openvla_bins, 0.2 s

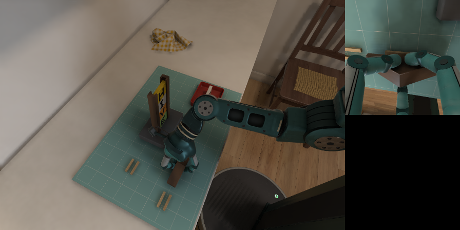R 12 163 639, -8 68 73, 82 -37 44, 24, tips 0 -11 146, 11 7 148, -31 18 153. Camera 664, 1 -56 -83

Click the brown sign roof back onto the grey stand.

128 128 128 128 128 128 12 128 128 129 129 128 129 128 128 128
